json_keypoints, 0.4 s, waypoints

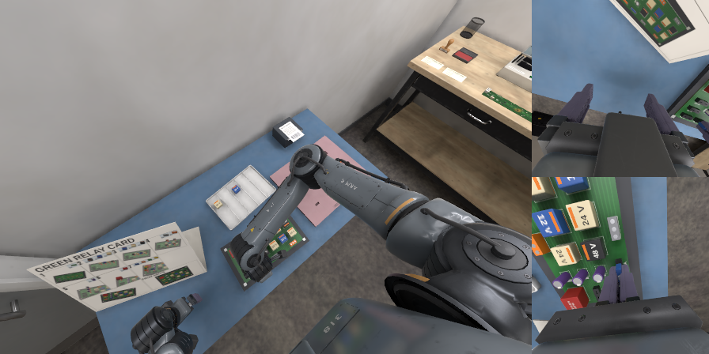R 234 -28 909, 0 0 -100, -100 6 0, 8. L 276 250 960, 0 0 -100, 17 -99 0, 94. Base. Camera 209 -38 1739, 34 -27 -90, -61 -79 0
{"right": {"points": [233.5, -28.1, 1029.0, 247.4, -28.6, 909.0, 219.7, -27.0, 909.0]}, "left": {"points": [275.7, 249.9, 1080.3, 285.3, 193.9, 960.2, 266.3, 306.3, 960.4]}, "base": [0.0, 0.0, 0.000]}

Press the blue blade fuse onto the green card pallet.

{"right": {"points": [234.1, -28.5, 1019.8, 244.5, -28.9, 899.8, 224.2, -27.7, 899.8]}, "left": {"points": [275.7, 250.3, 1080.1, 285.2, 194.3, 960.0, 266.2, 306.7, 960.2]}, "base": [-0.1, 0.1, 0.000]}
